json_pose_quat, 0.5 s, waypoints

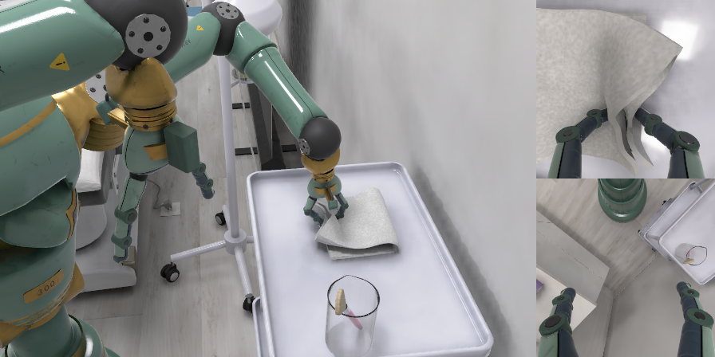R 358 11 1224, 0 0 -100, 0 100 0, 83, tips 0 -50 96, 0 49 97. L 255 434 876, 9 9 -99, -70 -70 -12, 14, tips 0 13 95, 0 -12 95. Camera 652 -213 1535, -51 62 -60, 78 63 -1
{"right": {"position": [0.358, 0.011, 1.224], "rotation": [0.001, 0.001, -1.000, 0.001], "gripper": 0.083, "thumb": [0.000, -0.050, 0.096], "index": [0.000, 0.049, 0.097]}, "left": {"position": [0.255, 0.434, 0.876], "rotation": [0.057, -0.922, 0.383, -0.024], "gripper": 0.014, "thumb": [0.000, 0.013, 0.095], "index": [0.000, -0.012, 0.095]}}

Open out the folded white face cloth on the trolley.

{"left": {"position": [0.257, 0.436, 0.880], "rotation": [0.036, -0.923, 0.383, -0.014], "gripper": 0.000, "thumb": [0.000, 0.006, 0.094], "index": [0.000, -0.003, 0.093]}}
